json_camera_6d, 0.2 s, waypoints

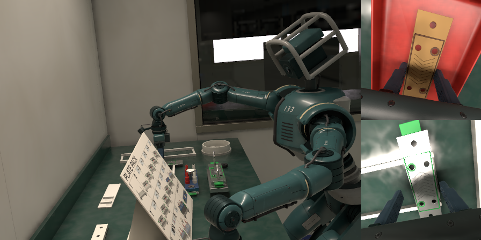R -85 174 1773, 8 97 22, 0 -22 98, 70. L 103 390 834, 8 97 22, 8 -22 97, 51. Base. Camera 1365, -8 -97 -21
{"right": {"position": [-0.085, 0.174, 1.773], "rotation": [-0.997, 0.074, 0.015, -0.002, -0.216, 0.976], "gripper": 0.070}, "left": {"position": [0.103, 0.390, 0.834], "rotation": [-0.993, 0.063, 0.097, 0.081, -0.222, 0.972], "gripper": 0.051}, "base": [0.000, 0.000, 0.000]}

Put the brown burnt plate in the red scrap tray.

{"right": {"position": [-0.085, 0.174, 1.772], "rotation": [-0.997, 0.076, 0.006, -0.010, -0.217, 0.976], "gripper": 0.070}, "left": {"position": [0.104, 0.392, 0.833], "rotation": [-0.993, 0.063, 0.097, 0.081, -0.222, 0.972], "gripper": 0.041}, "base": [0.000, 0.000, 0.000]}
